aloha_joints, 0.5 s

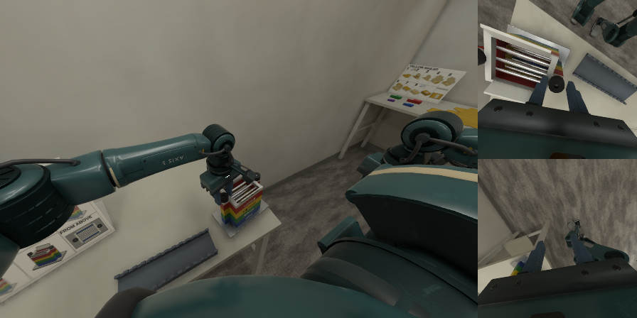R joints 87 139 -84 140 -85 91 101, 129 -460 225, 0 0 -100, -99 17 0, 50. L joints 89 -16 -97 70 -88 84 -79, 386 -169 166, 0 0 -100, -26 97 0, 37. Torso joints 439. Base. Head -32 40. Camera 101 -45 576, 65 -41 -64, -53 -85 0
[1.556, -0.273, -1.689, 1.220, -1.544, 1.458, -1.386, 0.34, 1.517, 2.429, -1.465, 2.448, -1.489, 1.586, 1.766, 0.45, 0.439, 0.000, 0.000, 0.000, -0.563, 0.698]

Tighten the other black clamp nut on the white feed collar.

[1.564, -0.274, -1.698, 1.218, -1.534, 1.451, -0.349, 0.34, 1.517, 2.429, -1.465, 2.449, -1.489, 1.586, 1.766, 0.45, 0.439, 0.000, 0.000, 0.000, -0.564, 0.698]
